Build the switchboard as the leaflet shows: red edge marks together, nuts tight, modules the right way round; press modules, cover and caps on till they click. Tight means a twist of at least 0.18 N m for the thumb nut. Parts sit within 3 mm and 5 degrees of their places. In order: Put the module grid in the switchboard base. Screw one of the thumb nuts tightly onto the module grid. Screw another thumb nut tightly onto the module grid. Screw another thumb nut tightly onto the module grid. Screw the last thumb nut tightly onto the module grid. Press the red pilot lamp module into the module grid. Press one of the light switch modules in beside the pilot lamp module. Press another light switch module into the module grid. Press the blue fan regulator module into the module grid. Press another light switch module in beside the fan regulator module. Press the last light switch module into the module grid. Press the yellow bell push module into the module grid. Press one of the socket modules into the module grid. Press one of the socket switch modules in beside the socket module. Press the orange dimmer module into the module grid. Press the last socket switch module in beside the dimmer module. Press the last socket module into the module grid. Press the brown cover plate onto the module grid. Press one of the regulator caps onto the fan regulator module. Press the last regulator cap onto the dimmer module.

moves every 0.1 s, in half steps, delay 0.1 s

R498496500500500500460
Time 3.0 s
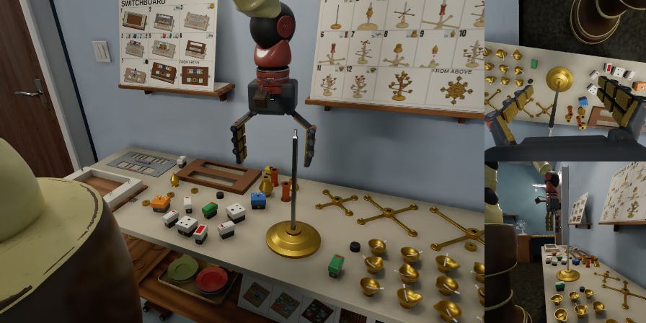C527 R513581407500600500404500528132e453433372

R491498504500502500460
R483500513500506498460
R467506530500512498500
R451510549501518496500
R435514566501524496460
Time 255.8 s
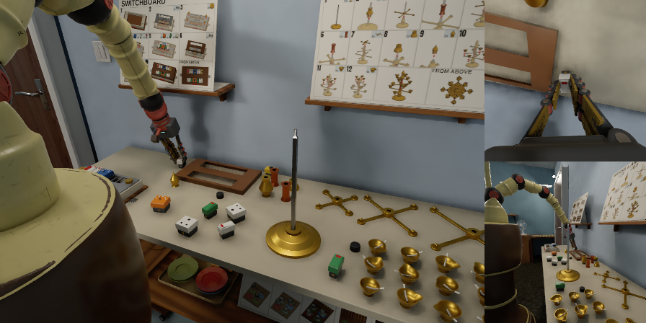C527 R429637541518594528403512523023e412494449

R496476491
R495462487
R493456484
R493458486
R494470491
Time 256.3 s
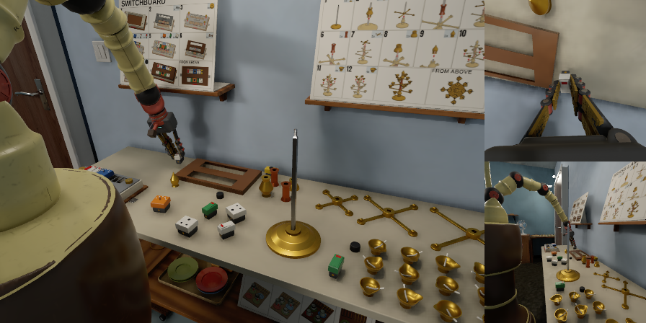C527 R428630539518594529403512523023e412488447

R499484494
hold
hold
hold
R499488494
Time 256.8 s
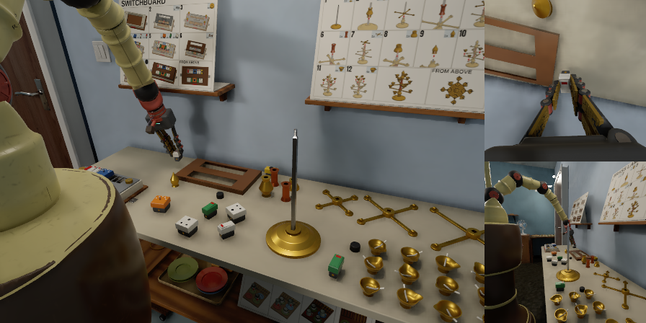C527 R427628538518594528403512523023e411485446

R496478491
R493462486500498498500
R488452479496492497500
R479450475490476498500
R471458472484460497500
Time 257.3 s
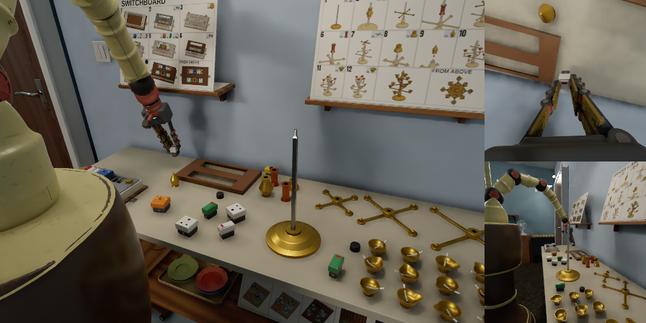C527 R425620535518594528403513519023e410479443

R461474470478440496500
R456488466473422494500
R452498466472410496500
R450500465474406499500
R450498465477406501500
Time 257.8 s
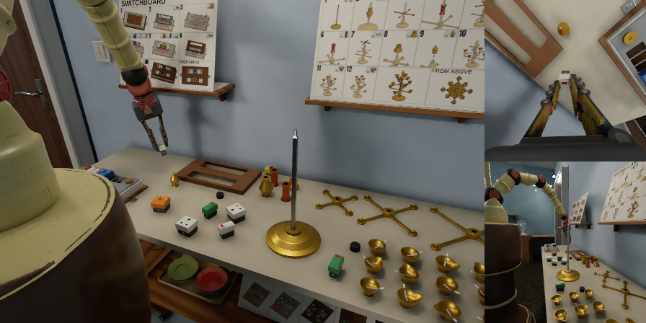C527 R415616527509598517412515456023e408472443

R448496467478406506500
R448496467480404508500
R448500465483404511500
R448498465487404514500
R450496465489404516500
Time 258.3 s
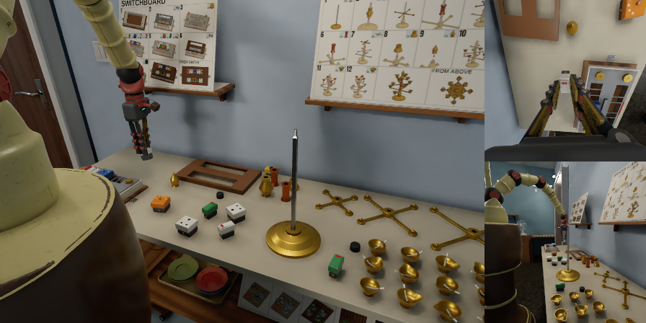C527 R402616519496600502474501403023e405471444

R452496466490404520500
R452498466493404523500
R450498463497404526500
R448498463498408528500
R450500467500416529500
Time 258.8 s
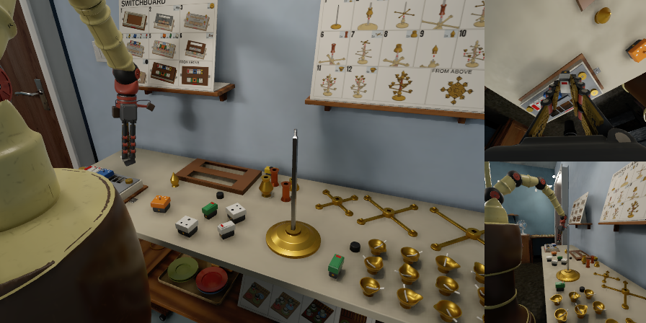C527 R388616510482597485562499422023e403474445

R457506471501428527500
R466512475502448521500
R477516481501468515500
R488514489503484507500
R495512493502494502500
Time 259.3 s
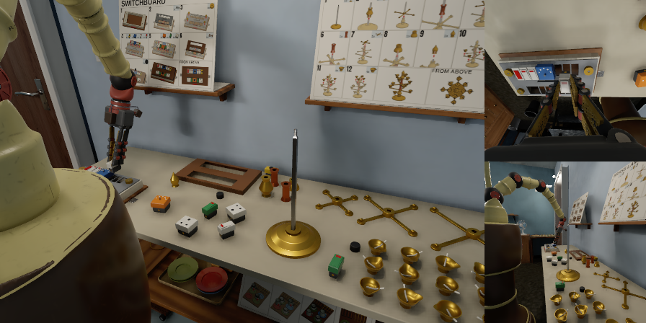C527 R380620505475594476588511453023e401478447

hold
hold
R500496498
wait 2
R501500496
R501506496
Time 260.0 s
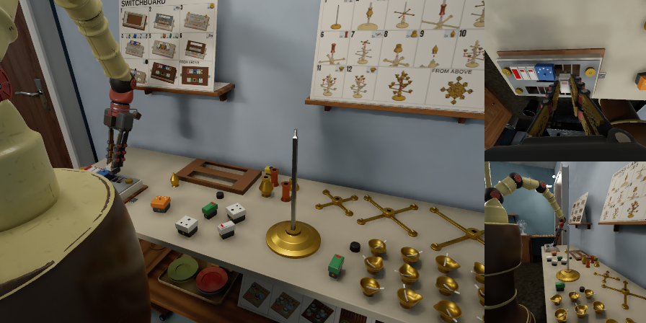C527 R379621504475594477588512454023e400480447

R501516496
R502524498
R502530498
R502530498
R501526496
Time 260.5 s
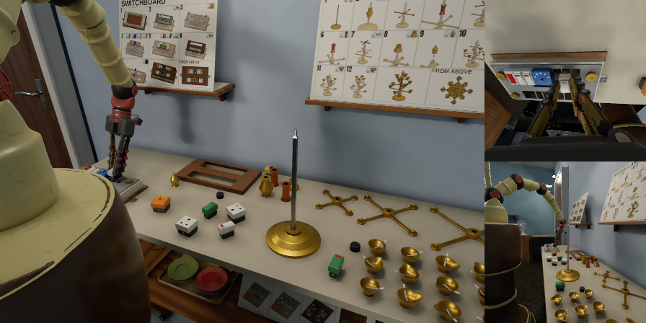C527 R379628504475594476588511454023e400485449

R501520496
R501512496
R500504498
hold
hold
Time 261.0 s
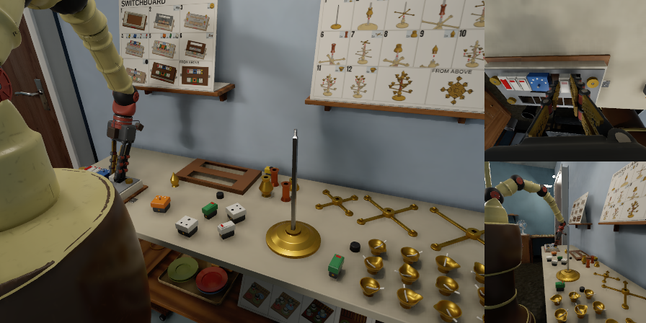C527 R379632504475594477588512454023e400488450

hold
R503496496500500500514
R503496496500500500506
hold
R500496498
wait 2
R503494496
R502490498
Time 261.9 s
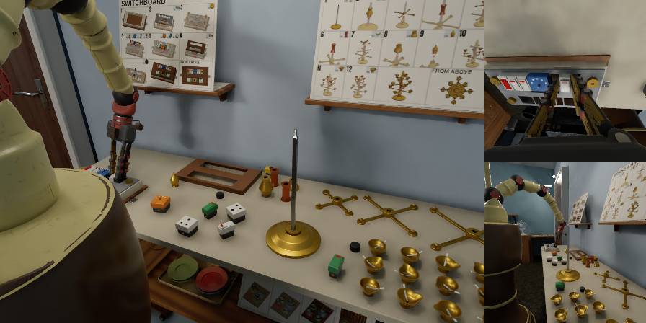C527 R379632504476594476588511454029e400488450

R500482498
R500472498502500500500
R500466498505500497478
R499466496508500491500
R497474493513500486500
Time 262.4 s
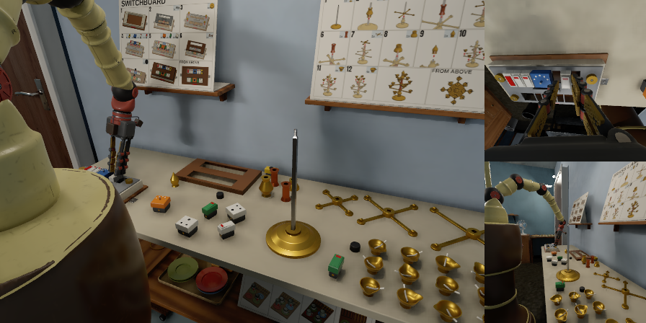C527 R379627504477595479588511454029e399482448

R497484493516500481500
R497494493519500479500
R497498495519500477500
R499502496519500479500
R499504496516500483500
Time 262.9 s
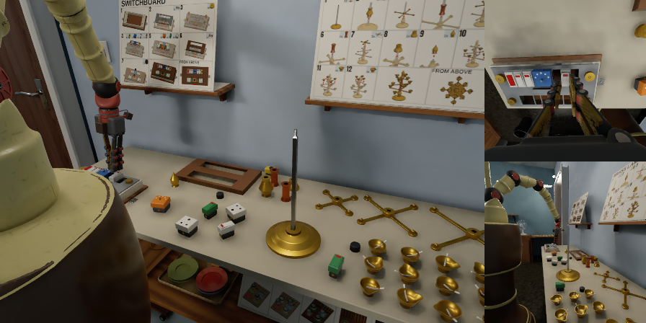C527 R378625504493600494589503455009e392473442

R499506496510500490500
R498504498505500495500
R502506498
R502508498500500498500
R502510498
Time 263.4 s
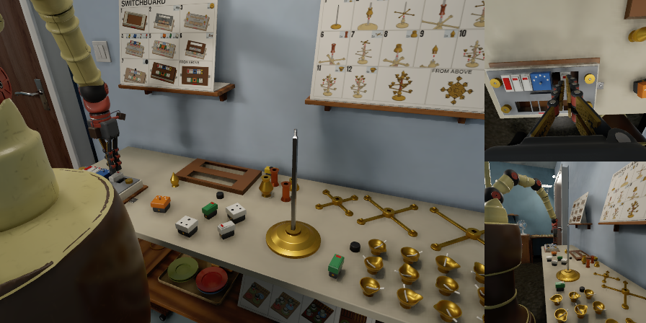C527 R378627503500600500589500455004e390474441

R501514496
R501514496
R503512496
R501512496
R501512496
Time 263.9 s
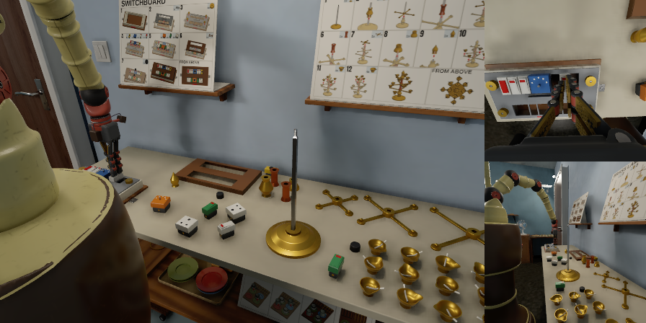C527 R378630504500600500589500455003e389476442

R501512496
hold
hold
R501506496
R503498496
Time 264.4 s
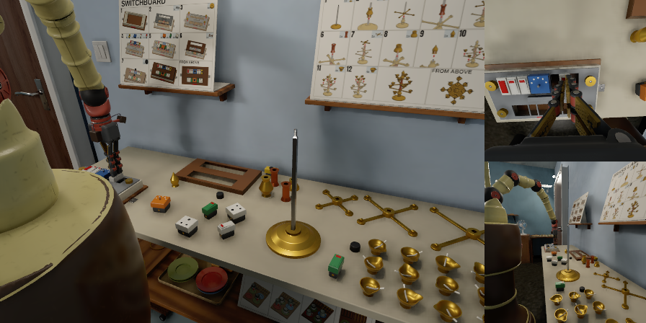C527 R378630503501600500589500455001e389476442

R505484495500500502500
R510468490500504502500
R528460475500516500500
R549462461500528500540
R573476444500542500540
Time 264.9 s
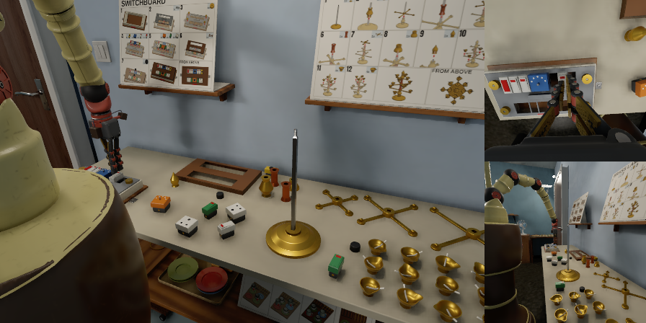C527 R381626502500600500587500451004e391471439

R589486437500552500540
R597496428500558500540
R599498429500560500540
R597500426498560500540
R597498428498560500535
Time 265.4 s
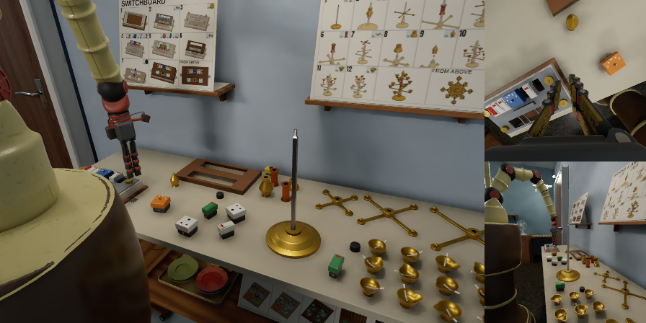C527 R403623486500600501557501418022e404462433

R597496428498560498500
R597496426498560498500
R597496424500558498500
R600498423500558500500
R600496423498560500500
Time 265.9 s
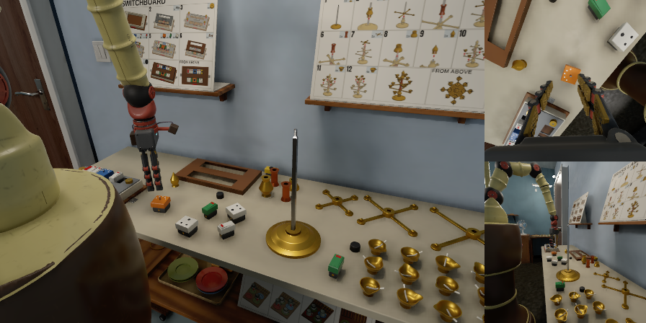C527 R428623468500600501507501400057e420458425

R603494427498560498500
R601496427498560498500
R601498425498560498500
R601500427498560500500
R601500429498560498500
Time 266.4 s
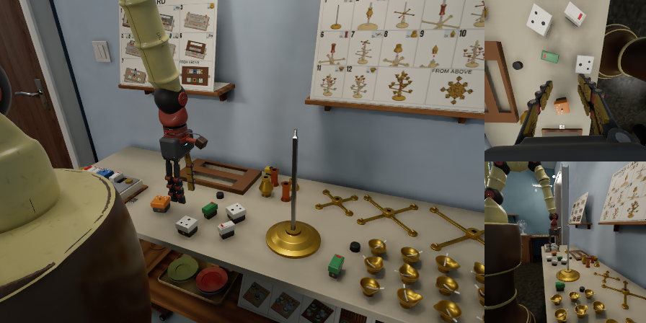C527 R454623450500600501455500411057e438455416

R600500431498558498500
R593502436498554498500
R576508446498544498500
R555514460498532498500
R531514478498516498500
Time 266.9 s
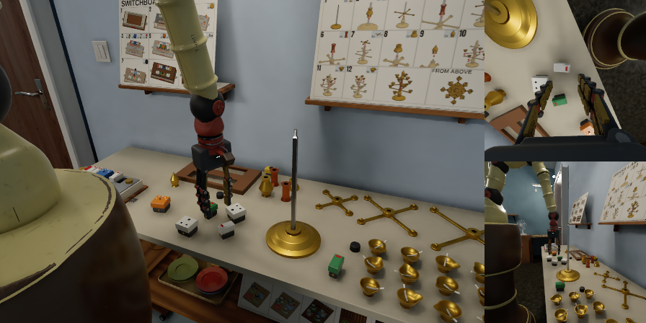C527 R478624433499600501418500442057e455456406

R512510490498506498500
R500504498
hold
hold
hold
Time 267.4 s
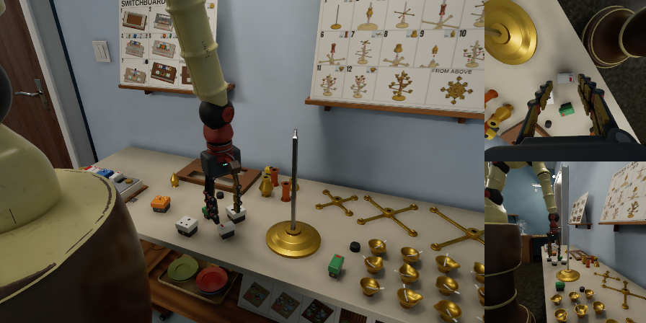C527 R482627430500600500414500449057e458459405

hold
hold
R496498499
hold
R496498499
hold
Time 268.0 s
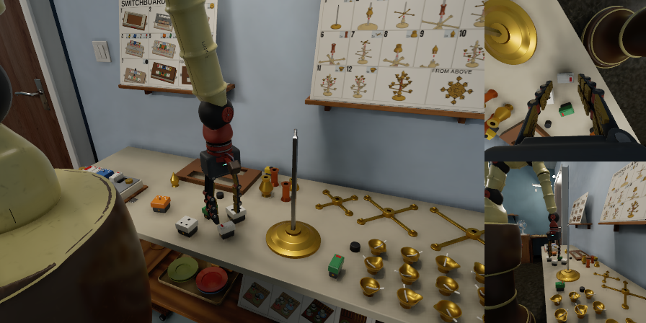C527 R482627431500600500414500449057e458459405

hold
R498504498
R496512497
R496524497500502500500
R496532497
R496534497
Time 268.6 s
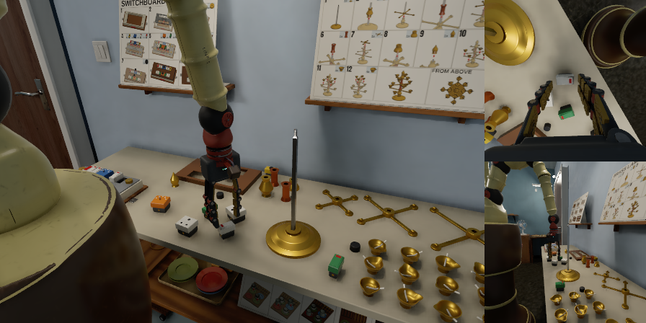C527 R482631430500600500414500449057e459461406

R496530497
R498518498
R496508497
R498500498
hold
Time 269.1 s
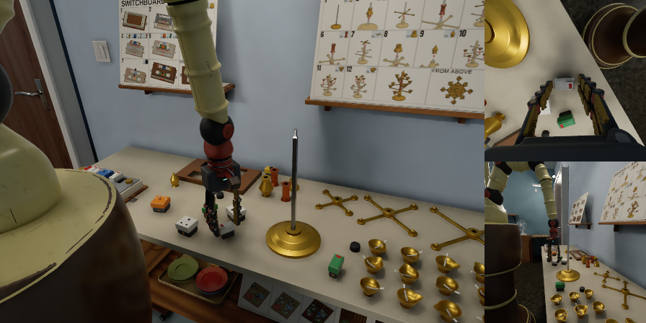C527 R481637430500600500414500449057e461467409

hold
R498496500502500500478
hold
hold
hold
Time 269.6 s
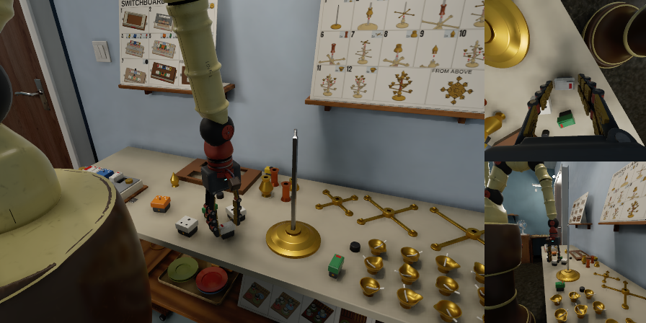C527 R481637430500600500414500449057e462467409

hold
hold
hold
hold
hold
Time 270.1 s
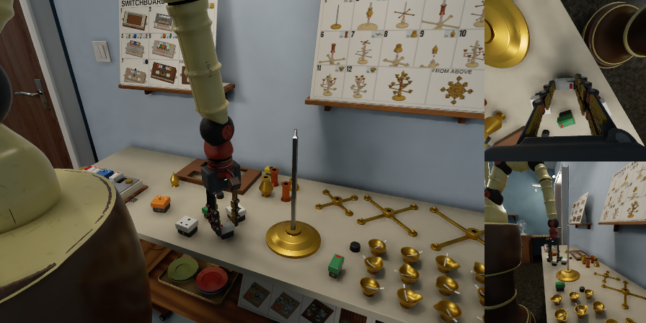C527 R481637430500600500414500449044e462467409

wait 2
R498488500
R498478500
R498462500
R498454500
R500456500
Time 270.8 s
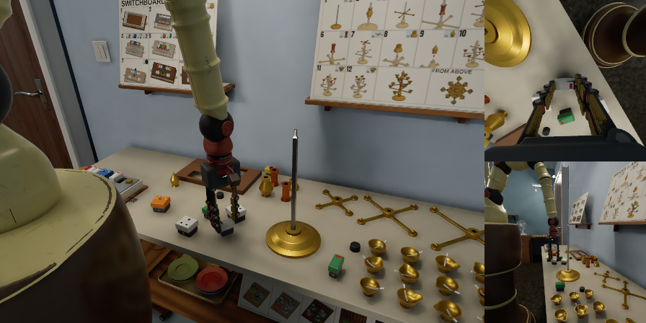C527 R481633430500600501414500450044e460464407

R500468500
R500482500
hold
hold
R496488497
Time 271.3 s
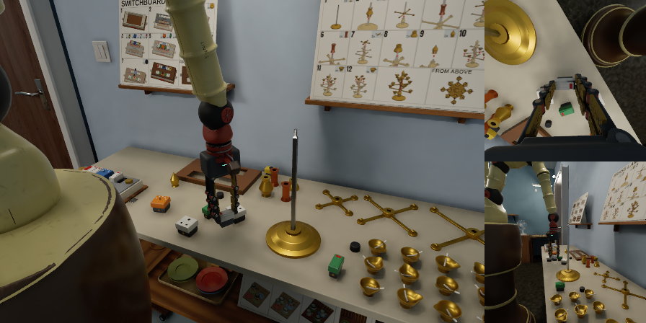C527 R482627430500600500414500450044e458459405

R496478499
R491464502500504500500
R486454509500510500500
R469454522500522500500
R448462534498534500500
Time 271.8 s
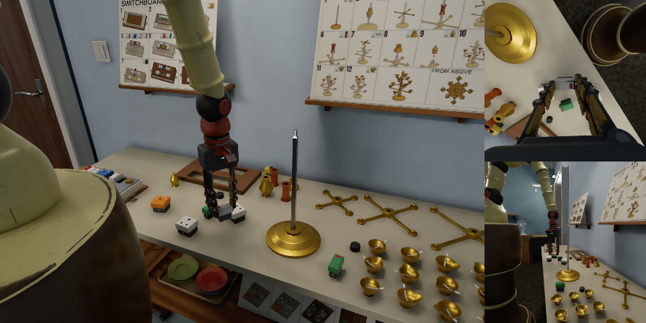C527 R480620432500600501411501454044e453452403

R424478550498548500500
R408490561500558502500
R401498565502564502500
R402498568502566502500
R405498566502566502500
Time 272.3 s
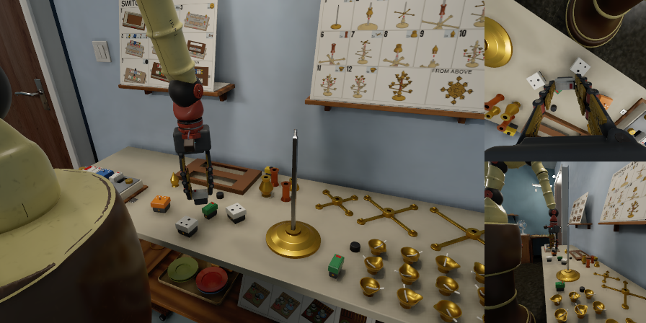C527 R459616446501600499400501499044e437450412

R405500564502566502500
R403500566502566502500
R402498568502566502500
R402496568502566502500
R406496570502566502500
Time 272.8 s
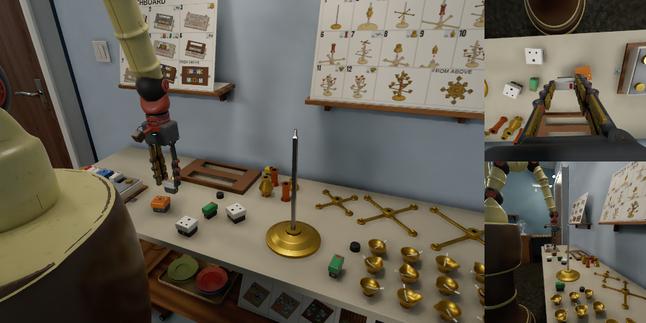C527 R434617463501600499416502555044e421452421

R406496568502566502500
R404498568504566503500
R405498566502566502500
R404496570502566502500
R406496570502566502500
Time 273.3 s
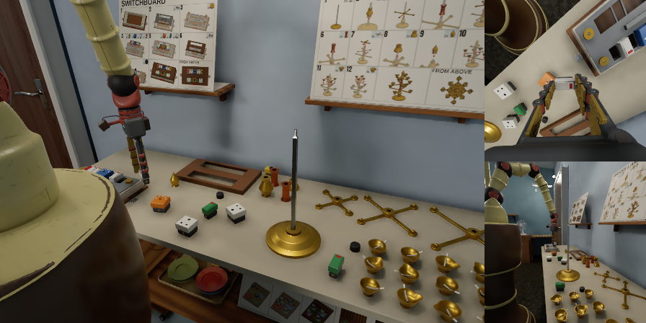C527 R409616480501600499461501592044e406457429

R406498568502566500500
R407498566502566500500
R407496564502566502500
R414500560502562502500
R424506554502554502500
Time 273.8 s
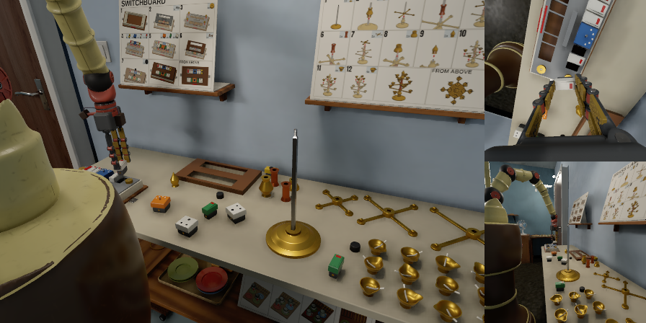C527 R386617496501600499513501599044e395462434

R441512539502542500500
R460514526504528501500
R481512510502514502500
R496510501
hold
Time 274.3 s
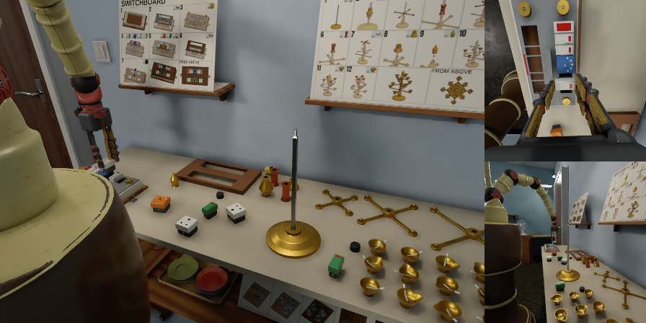C527 R372620506500600499544501590044e387470439

R503500496502500500500
hold
hold
hold
hold
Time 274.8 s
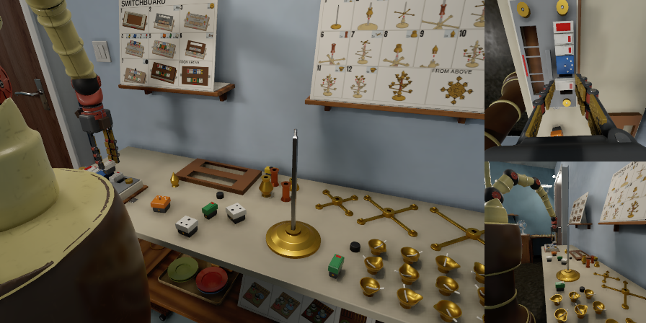C527 R372621506499600500544500590044e387470439

R502496498
R505494497
hold
R503496496
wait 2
R500500500
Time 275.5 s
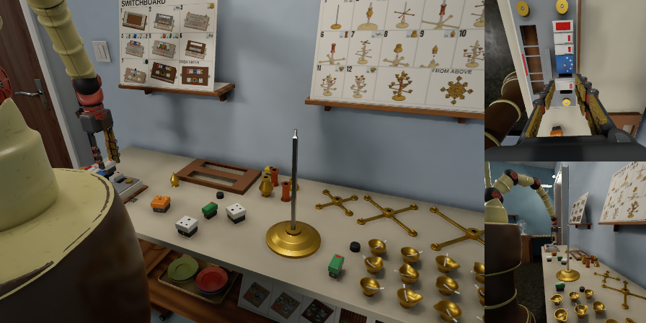C527 R373621506499600500544500590044e387470439

R500504500
R500512500
R500520498
R501526496
R500528498
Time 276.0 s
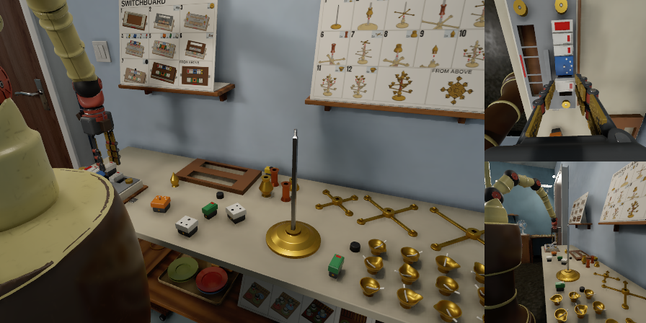C527 R373624506500600500544501590044e387473441

R500528498
R500526498
R500522498
R500520498
R500514498
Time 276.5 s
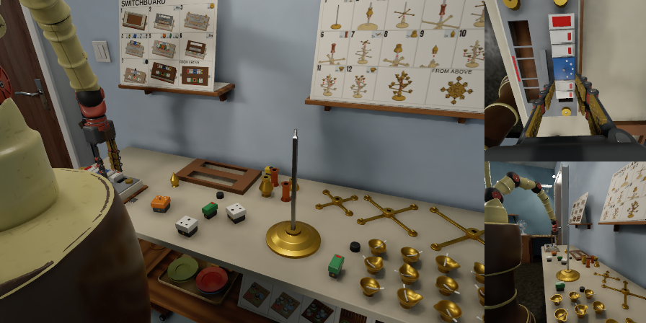C527 R372632506500600500544501590044e386479443

R500514500
hold
hold
R502508500
R502504500502500500514
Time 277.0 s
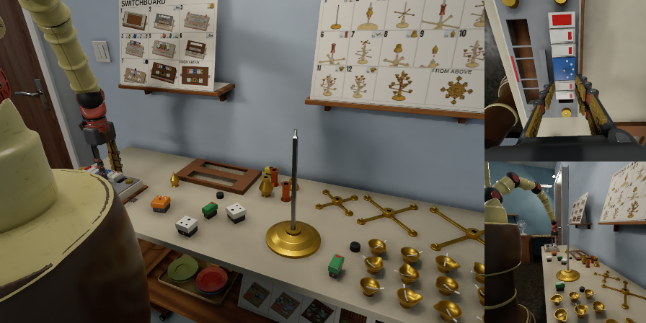C527 R372633506500600499544501590044e386480444

R502502500502500500507
hold
hold
hold
R502500498
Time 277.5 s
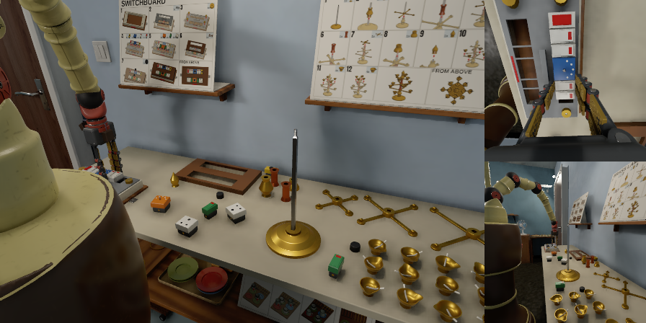C527 R372633506500600500544500590049e386480444

R501494494
R501486494
R501480496
R501468496
R503458496500498500500
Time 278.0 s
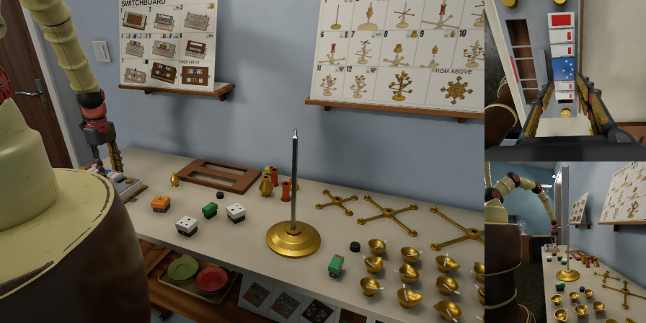C527 R373632506500600500544500590051e386479443

R517454497500494498500
R536460495500488498506
R568472490500480498500
R592482489502472498500
R612492491504466499500
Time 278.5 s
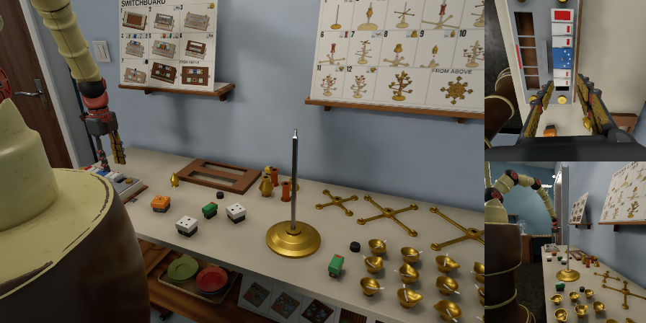C527 R382623505501600501534499594051e394470440

R620496494505464497500
R620498492503464495500
R618494492503462495500
R620494494503462495500
R624498493503462495500
